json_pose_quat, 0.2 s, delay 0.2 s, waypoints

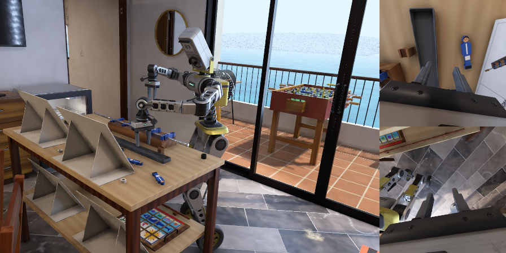R 299 -330 188, 0 0 -100, 51 -86 0, 46. L 501 365 85, -1 0 -100, 96 28 -1, 52. Base. Camera 782 1778 610, -34 -90 -29, -94 34 5
{"right": {"position": [0.299, -0.330, 0.188], "rotation": [0.001, 0.964, 0.264, 0.001], "gripper": 0.046}, "left": {"position": [0.501, 0.365, 0.085], "rotation": [0.005, -0.599, -0.801, 0.005], "gripper": 0.052}, "base": [0.000, 0.000, 0.000]}

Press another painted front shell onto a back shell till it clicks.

{"right": {"position": [0.300, -0.330, 0.189], "rotation": [0.000, 0.964, 0.264, 0.005]}, "left": {"position": [0.558, 0.410, 0.078], "rotation": [0.002, -0.412, -0.911, 0.002]}}
